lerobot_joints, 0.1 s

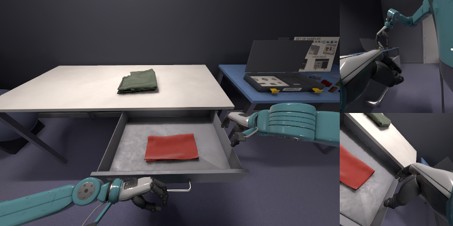R joints 104 66 -92 138 -130 76 -105, 484 -232 880, 5 0 -100, 100 3 5, 72, tips 15 3 125, 21 90 125, 4 90 125. L joints 38 58 -72 129 112 -17 -38, 281 27 776, -33 -68 -66, -54 71 -45, 9, tips 16 -34 124, 21 -57 125, 4 -59 125. Torso joints 184. Base. Head 0 42. Camera 207 0 1243, 74 0 -67, 0 -100 0
{"right_j1.pos": 103.8, "right_j2.pos": 66.4, "right_j3.pos": -92.3, "right_j4.pos": 137.7, "right_j5.pos": -130.4, "right_j6.pos": 75.8, "right_j7.pos": -104.6, "right_grip.pos": 75, "right_thumb_x.pos": 14.8, "right_thumb_y.pos": 3.3, "right_thumb_z.pos": 124.5, "right_index_x.pos": 21.3, "right_index_y.pos": 90.3, "right_index_z.pos": 125.5, "right_middle_x.pos": 3.6, "right_middle_y.pos": 90.0, "right_middle_z.pos": 125.0, "left_j1.pos": 37.8, "left_j2.pos": 58.3, "left_j3.pos": -71.5, "left_j4.pos": 129.0, "left_j5.pos": 112.4, "left_j6.pos": -17.0, "left_j7.pos": -37.9, "left_grip.pos": 10, "left_thumb_x.pos": 15.5, "left_thumb_y.pos": -33.7, "left_thumb_z.pos": 124.0, "left_index_x.pos": 21.1, "left_index_y.pos": -57.0, "left_index_z.pos": 125.3, "left_middle_x.pos": 4.2, "left_middle_y.pos": -59.3, "left_middle_z.pos": 125.1, "t1.pos": 184.3, "forward.pos": 0.0, "left.pos": 0.0, "turn_left.pos": 0.0, "pan.pos": 0.1, "tilt.pos": 42.1}

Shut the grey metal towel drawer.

{"right_j1.pos": 104.0, "right_j2.pos": 67.6, "right_j3.pos": -92.1, "right_j4.pos": 137.5, "right_j5.pos": -129.8, "right_j6.pos": 75.1, "right_j7.pos": -105.9, "right_grip.pos": 75, "right_thumb_x.pos": 14.8, "right_thumb_y.pos": 3.7, "right_thumb_z.pos": 124.5, "right_index_x.pos": 20.6, "right_index_y.pos": 90.6, "right_index_z.pos": 125.4, "right_middle_x.pos": 3.6, "right_middle_y.pos": 90.2, "right_middle_z.pos": 125.0, "left_j1.pos": 21.7, "left_j2.pos": 53.6, "left_j3.pos": -60.3, "left_j4.pos": 123.5, "left_j5.pos": 121.7, "left_j6.pos": -20.7, "left_j7.pos": -60.8, "left_grip.pos": 2, "left_thumb_x.pos": 15.5, "left_thumb_y.pos": -36.7, "left_thumb_z.pos": 124.0, "left_index_x.pos": 21.2, "left_index_y.pos": -52.0, "left_index_z.pos": 125.3, "left_middle_x.pos": 4.3, "left_middle_y.pos": -54.3, "left_middle_z.pos": 125.1, "t1.pos": 184.3, "forward.pos": 0.0, "left.pos": 0.0, "turn_left.pos": 0.0, "pan.pos": 0.0, "tilt.pos": 42.1}
